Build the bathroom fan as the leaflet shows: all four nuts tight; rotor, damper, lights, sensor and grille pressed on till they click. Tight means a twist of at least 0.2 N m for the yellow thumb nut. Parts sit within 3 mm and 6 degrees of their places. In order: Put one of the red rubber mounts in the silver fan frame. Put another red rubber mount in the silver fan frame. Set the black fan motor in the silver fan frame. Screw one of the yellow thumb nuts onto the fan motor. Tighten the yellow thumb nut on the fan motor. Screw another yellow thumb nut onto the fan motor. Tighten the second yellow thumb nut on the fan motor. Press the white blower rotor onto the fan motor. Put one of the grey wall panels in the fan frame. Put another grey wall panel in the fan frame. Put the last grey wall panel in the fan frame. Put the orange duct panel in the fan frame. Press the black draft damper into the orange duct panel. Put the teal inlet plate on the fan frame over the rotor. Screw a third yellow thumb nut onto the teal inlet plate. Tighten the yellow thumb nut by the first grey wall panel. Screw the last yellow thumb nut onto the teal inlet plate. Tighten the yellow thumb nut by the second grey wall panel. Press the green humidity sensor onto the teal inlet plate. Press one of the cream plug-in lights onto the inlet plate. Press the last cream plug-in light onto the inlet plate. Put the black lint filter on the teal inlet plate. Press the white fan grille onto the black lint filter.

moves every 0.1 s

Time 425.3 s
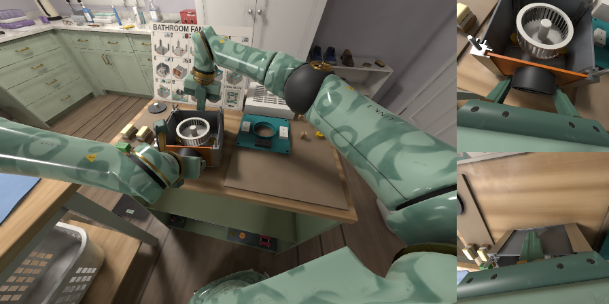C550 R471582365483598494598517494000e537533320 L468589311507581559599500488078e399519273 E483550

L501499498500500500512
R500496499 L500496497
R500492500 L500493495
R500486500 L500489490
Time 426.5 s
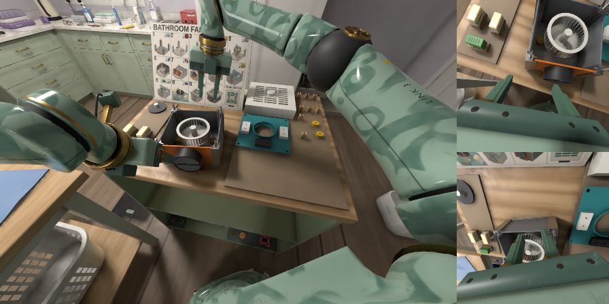C550 R482562364487599495599513505035e547520321 L449573303508591542599499484079e382509254 E483550

R539501490502488496514e539502503 L464483500489502502497
R539500491502488496500 L463483500488502502500
R538500492501488496514 L463484501488501502497
R539501492501488496500 L462487503489501502500
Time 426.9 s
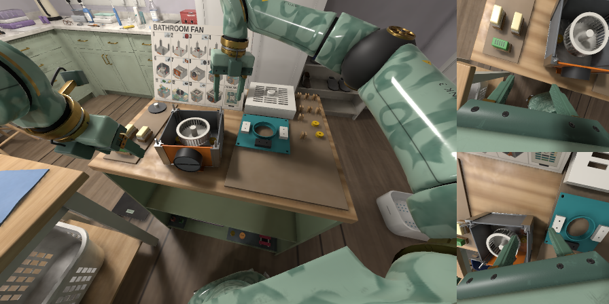C550 R496562361492600497597509521062e563520321 L436566303507596528598498482073e376508244 E483550

R539502492502489496514 L462490506490502502496
R539500492502489497500 L463493510491502501500
R538499491502488496512 L463495513491501501497
R537500490502488496500 L464497514491501502500
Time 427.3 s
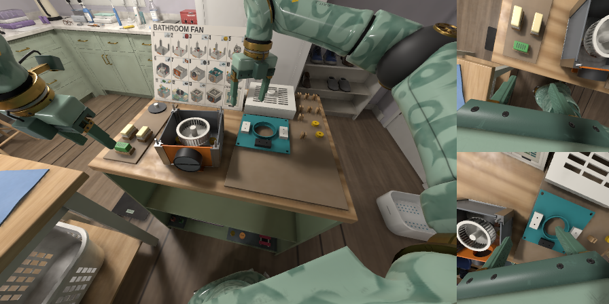C550 R512562357497600499593503537088e577519318 L420562306506599514598497479066e374509242 E483550

R536500490502489496509 L464498515491501502496
R531500492501491497500 L466498514492501502500
R525500495500493498500 L467497513492501502500
R517501497500495498500 L471498511493501502500
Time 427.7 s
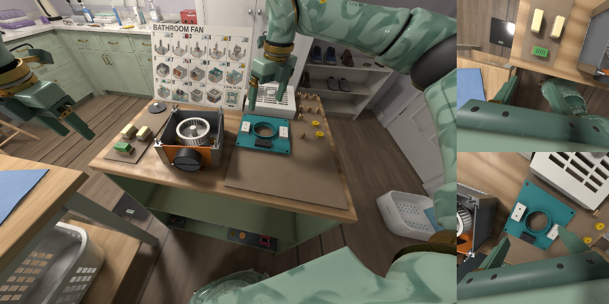C550 R526562354501600502586498550098e588518314 L405560312505600501597496478062e377509246 E483550

R510501498500497499500 L477498508495501502500
R505500498 L485499505497501501500
R502499499500500500505 L491499503498500501503
hold
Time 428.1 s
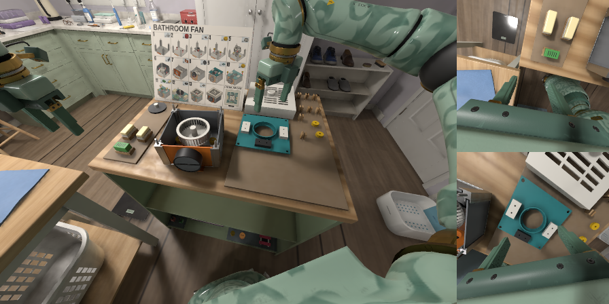C550 R530563353502600502584497554100e590518313 L396559316503600493597495477065e379509250 E483550

L499499500500500500495
R500499499500500500497
hold
hold
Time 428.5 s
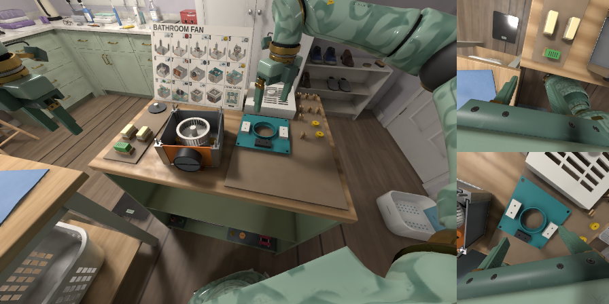C550 R530563353503600502584497554100e590518313 L395559316503600493597495477060e379509250 E483550

hold
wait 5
R500502500
R500506500
R500512499501500499500
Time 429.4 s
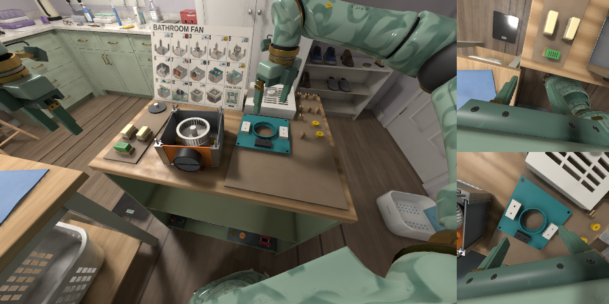C550 R530564354502600502584497554100e590518313 L395559316503600493597495477060e379509250 E483550

R500517499
R500521499
R500523499
R500524499
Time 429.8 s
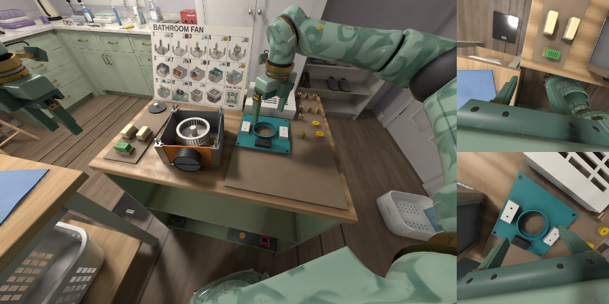C550 R530573353503600503584496554100e591523314 L395559316503600493597495477060e379509250 E483550

R500523499
R499523499
R499522500501499500500
R500521500
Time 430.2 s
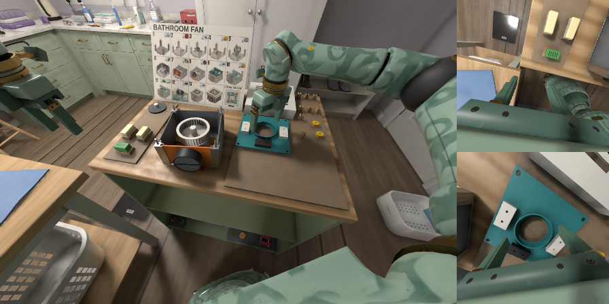C550 R530583353504600503584495554100e591528314 L395559316503600493597495477060e379509250 E483550

R501519499
R501514499
R500508499
R500503500
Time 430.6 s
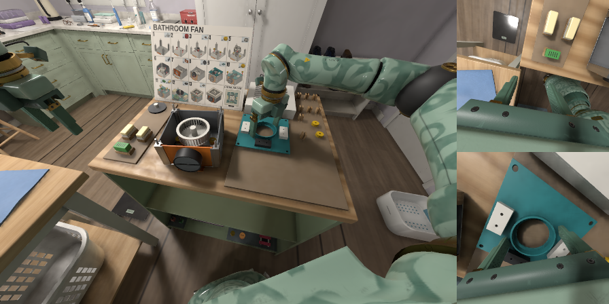C550 R530589353503600503584495554100e591531314 L395559316503600493597495477060e379509250 E483550

R500501499
hold
hold
R500499500500500500492
hold
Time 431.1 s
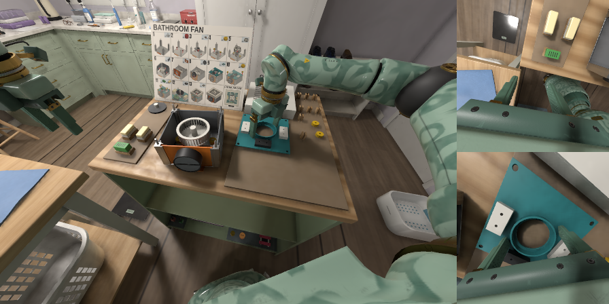C550 R530589353503600503584495554100e591531314 L395559316503600493597495477060e379509250 E483550

R500499499500500500492
hold
R500499499500500500492
hold
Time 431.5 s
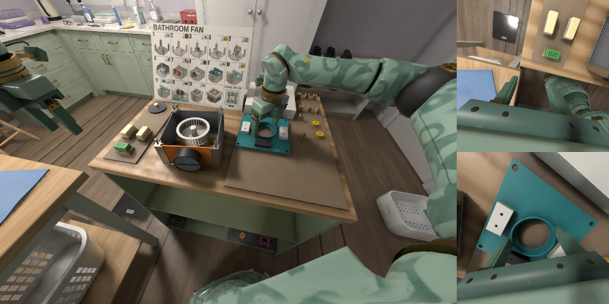C550 R530589353504600503584495554085e591531314 L395559316503600493597495477060e379509250 E483550

R500500500500500500492
hold
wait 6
R500496499
R500492499
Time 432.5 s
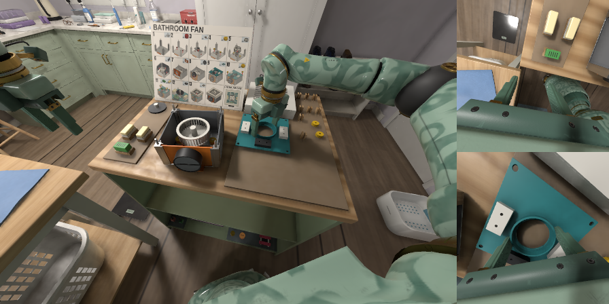C550 R530589353504600503584495554085e591531314 L395559316503600493597495477060e379509250 E483550

R500485499
R501478500
R501471500
R500467500
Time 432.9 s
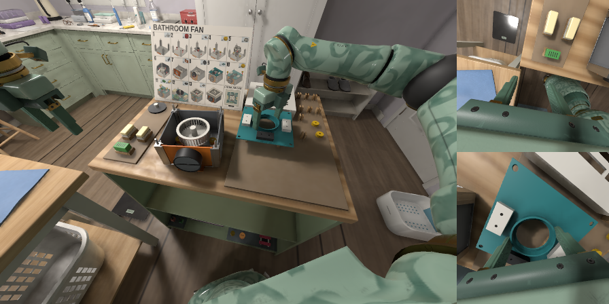C550 R530579353503600503584495554085e591527314 L395559316503600493597495477060e379509250 E483550

R499465499
R499464499
R499465500
R498465500
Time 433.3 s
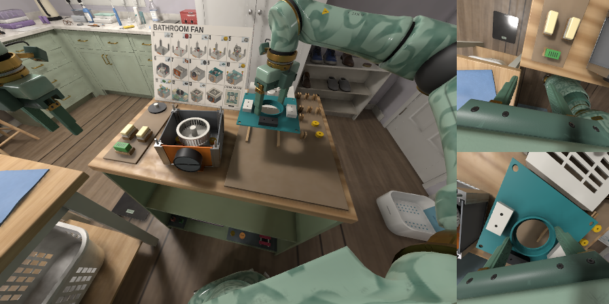C550 R530565353503600503584495554085e590519313 L395559316503600493597495477060e379509250 E483550

R490470497
R480476494500499500500
R472487493500498500500
R467496492500497500500
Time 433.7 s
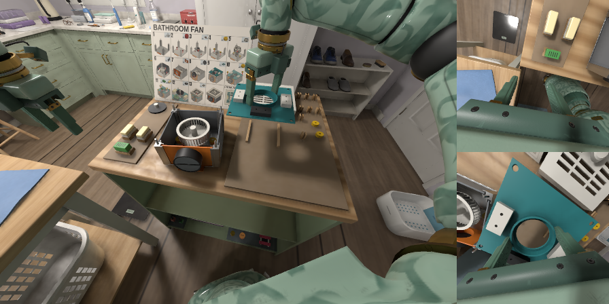C550 R520557351504600503583495556085e584514315 L395559316503600493597495477060e379509250 E483550

R465500492500497500500
R465500492500497501500
R466499492500498501500
R467500493501498500500
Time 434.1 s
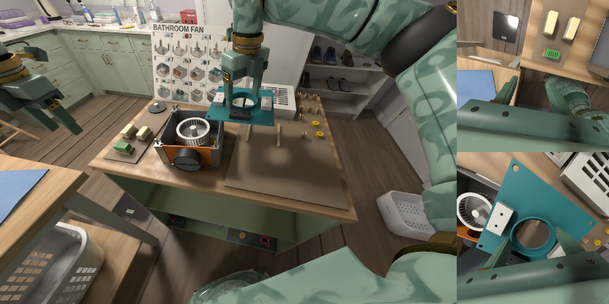C550 R506557348503600503581496559085e572513318 L395559316503600493597495477060e379509250 E483550

R466500493501497500500
R466499492500497501500
R466498492500497501500
R467498493500497500500
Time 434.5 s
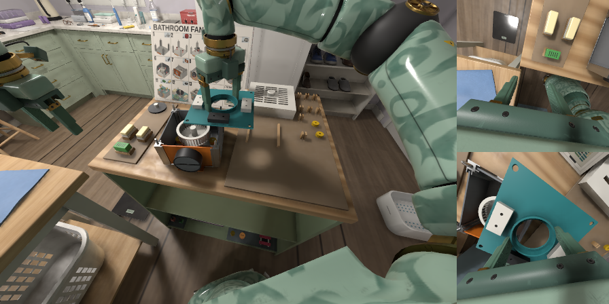C550 R491557345503600504578496562085e560513319 L395559316503600493597495477060e379509250 E483550

R467499493500497500500
R468499493
R468499492501498501500
R468498491501497500500
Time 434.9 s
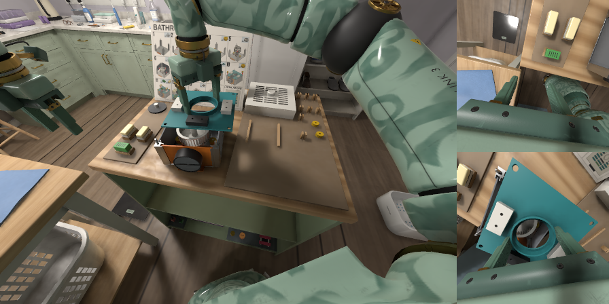C550 R479557343503600504577495564085e547512319 L395559316503600493597495477060e379509250 E483550

R472500492500497500500
R478503494
R488506497
R496505498 L501499500
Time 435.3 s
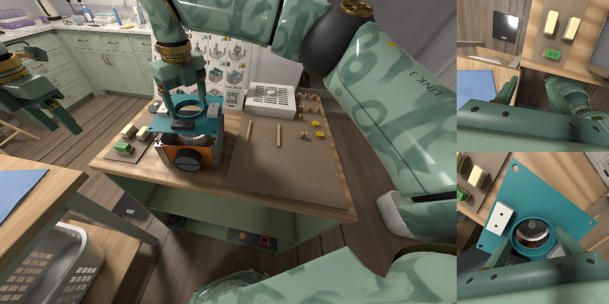C550 R470559341503600504575495566085e538513317 L395559316503600493597495477060e379509250 E483550

R501503499
hold
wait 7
R500500499
R499502498500499500500
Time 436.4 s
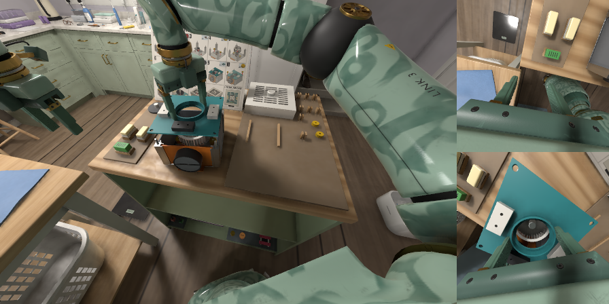C550 R470560341503600504575495566085e538514318 L396559316503600493597495477060e379509250 E483550

R499504498
R500506499
R501507499
R501508499
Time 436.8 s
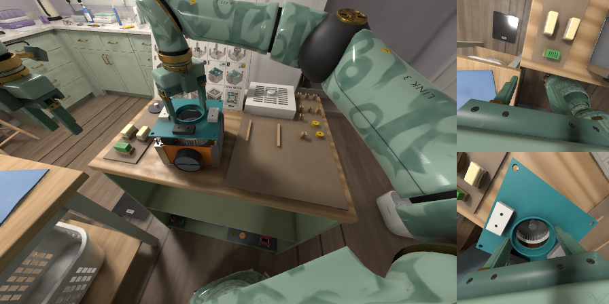C550 R469563340503600504574495567085e538516318 L395559316503600493597495477060e379509250 E483550

R501507499
R501506499
R501505500
R500505500
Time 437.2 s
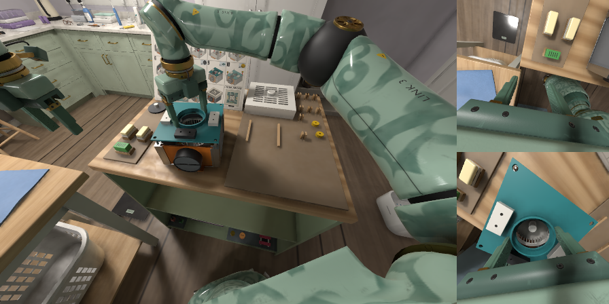C550 R470566340503600504574495567085e539518319 L395559316503600493597495477060e379509250 E483550

R500505499
R500505499
R500503499
hold
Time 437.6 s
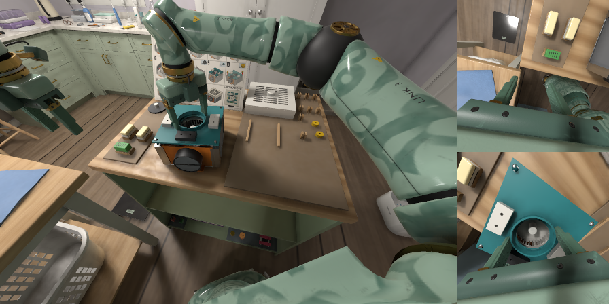C550 R470568340503600504574495567085e539519319 L395559316503600493597495477060e379509250 E483550

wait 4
R501498499
hold
hold
hold
R500500499
R500502499
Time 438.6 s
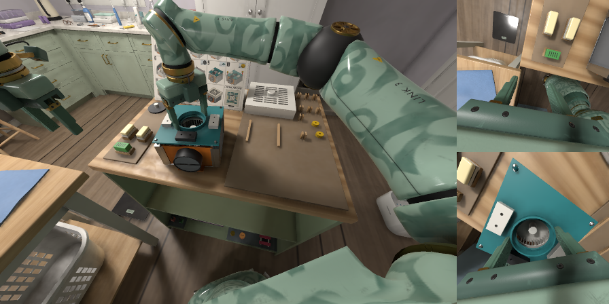C550 R470568340503600504574496567085e539519319 L396559316503600493597495477060e379509250 E483550

R500504499
R500505500
R500504499
R501503499
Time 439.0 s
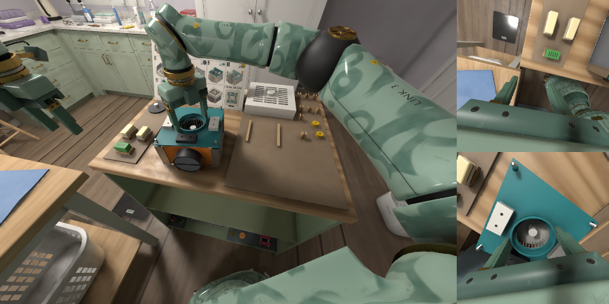C550 R469570340503600504574495567085e539520319 L396559316503600493597495477060e379509250 E483550

R501502499
R500501499
R500501499e500506501
R500502499
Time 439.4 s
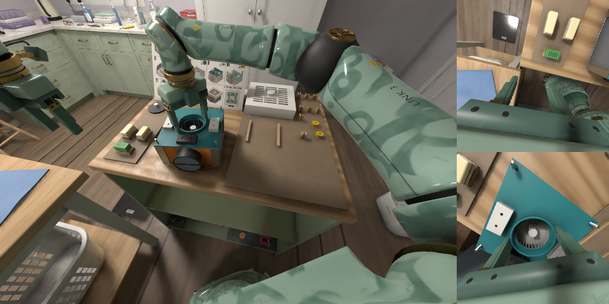C550 R469571340503600504574495567085e539521319 L396559316503600493597495477060e379509250 E483550

hold
hold
R500501499500500500515
R500499499
